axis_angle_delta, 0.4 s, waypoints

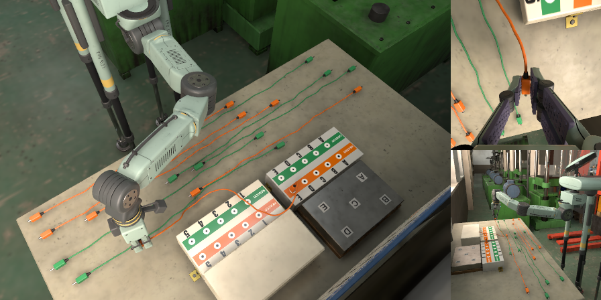R 776 -347 112, 10 -5 -99, 97 -20 11, 13. Base. Camera 1114 -344 1009, -41 32 -86, 60 80 1

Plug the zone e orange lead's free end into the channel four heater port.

position: 1.4 3.6 2.2; rotation: 0.38 -0.45 -0.80 25.6; gripper: 0.0
